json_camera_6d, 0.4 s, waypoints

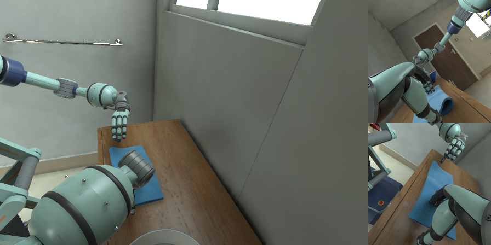R -162 232 577, -8 90 42, -28 -42 86, 80, tips 15 0 124, 21 94 125, 4 94 125, -13 95 121. L -268 63 753, 6 98 -17, -24 18 95, 80, tips 15 1 124, 21 -94 125, 4 -94 125, -13 -94 122. Camera 548, 11 -84 -53
{"right": {"position": [-0.162, 0.232, 0.577], "rotation": [-0.957, 0.053, -0.287, -0.281, -0.424, 0.861], "gripper": 0.080, "thumb": [0.015, 0.000, 0.124], "index": [0.021, 0.094, 0.125], "middle": [0.004, 0.094, 0.125], "ring": [-0.013, 0.095, 0.121]}, "left": {"position": [-0.268, 0.063, 0.753], "rotation": [-0.970, 0.015, -0.244, -0.238, 0.183, 0.954], "gripper": 0.080, "thumb": [0.015, 0.001, 0.124], "index": [0.021, -0.094, 0.125], "middle": [0.004, -0.094, 0.125], "ring": [-0.013, -0.094, 0.122]}}

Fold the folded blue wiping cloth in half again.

{"right": {"position": [-0.162, 0.232, 0.577], "rotation": [-0.957, 0.052, -0.287, -0.281, -0.423, 0.861], "gripper": 0.079, "thumb": [0.015, 0.000, 0.124], "index": [0.022, 0.094, 0.126], "middle": [0.004, 0.094, 0.125], "ring": [-0.013, 0.095, 0.121]}, "left": {"position": [-0.236, 0.053, 0.763], "rotation": [-0.970, 0.018, -0.241, -0.236, 0.144, 0.961], "gripper": 0.081, "thumb": [0.015, 0.001, 0.124], "index": [0.021, -0.094, 0.125], "middle": [0.004, -0.095, 0.125], "ring": [-0.013, -0.095, 0.122]}}
